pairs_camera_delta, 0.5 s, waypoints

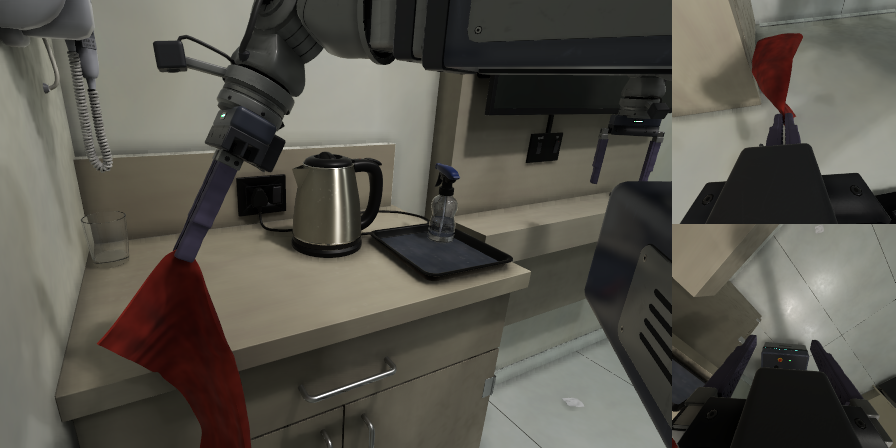R 626 -98 860, -2 94 34, 95 13 -29, 80. L -143 21 374, -42 91 0, 47 22 -86, 3. Camera 328, 3 -94 -34

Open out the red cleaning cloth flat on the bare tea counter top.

R: position x=+0 y=+6 z=+1 | L: position x=+0 y=+6 z=+2 rotation rx=+0.0 ry=+0.0 rz=+0.0 grip=-2
